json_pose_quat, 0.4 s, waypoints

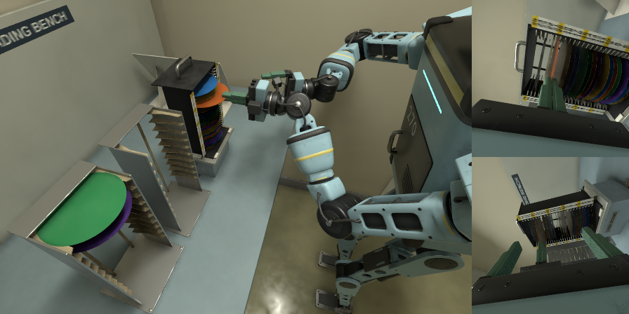R 505 -141 260, 93 37 0, 0 -1 -100, 110. L 592 -20 309, 100 -1 0, 0 0 -100, 0. Base. Camera 361 543 694, 24 -64 -73, -95 -31 -4
{"right": {"position": [0.505, -0.141, 0.260], "rotation": [0.584, -0.587, 0.396, -0.398], "gripper": 0.110}, "left": {"position": [0.592, -0.020, 0.309], "rotation": [0.499, -0.498, 0.501, -0.502], "gripper": 0.000}, "base": [0.000, 0.000, 0.000]}

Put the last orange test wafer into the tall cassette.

{"right": {"position": [0.504, -0.141, 0.260]}, "left": {"position": [0.609, -0.021, 0.307]}}
